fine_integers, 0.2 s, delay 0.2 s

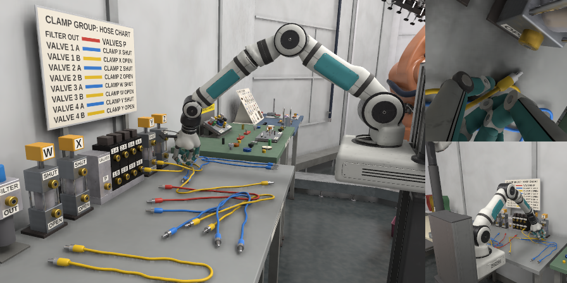R 749 37 28, 28 -21 -94, -35 -93 11, 23, tips 0 -16 147, -20 7 93, 16 21 146, -9 13 147, 12 4 124. Base. Camera 123 1132 393, 40 -89 -22, -91 -42 1
74934,3706,2769,28968,-4942,4772,2335,0,-1645,14657,-1997,685,9299,1574,2135,14642,-926,1311,14678,1234,394,12433,0,0,0

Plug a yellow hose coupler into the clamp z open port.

74980,3664,2559,28968,-4947,4781,2396,0,-1635,14656,-2001,673,9393,1581,2133,14636,-926,1323,14676,1269,359,12398,-20,-11,-3
